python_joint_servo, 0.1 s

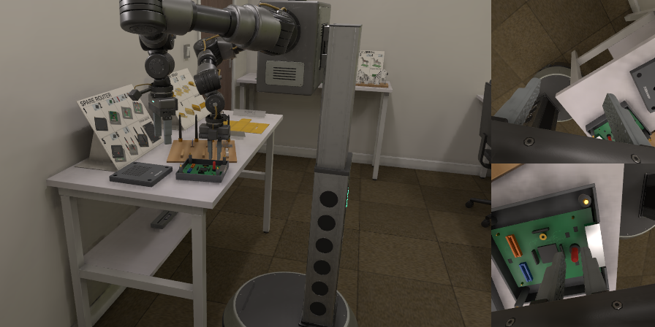R joints 75 -8 -115 104 -71 -20 -78, 327 17 72, 0 0 -100, -99 -16 0, 21. L joints 108 56 -120 136 -72 -4 31, 370 350 238, 1 0 -100, 70 -71 0, 80. Torso joints 855. Base. Camera -197 1456 596, 25 -91 -34, -96 -28 2
right.servo_j([1.313, -0.134, -1.999, 1.807, -1.247, -0.343, -1.362])
right.gripper.move(0.021)
left.servo_j([1.879, 0.976, -2.100, 2.369, -1.260, -0.078, 0.547])
left.gripper.move(0.080)
torso.move(0.855)
base.move(0.000, 0.000, 0.000)

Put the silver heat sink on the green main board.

right.servo_j([1.349, 0.021, -2.011, 1.936, -1.231, -0.362, -1.430])
right.gripper.move(0.051)
left.servo_j([1.879, 0.972, -2.099, 2.370, -1.261, -0.077, 0.552])
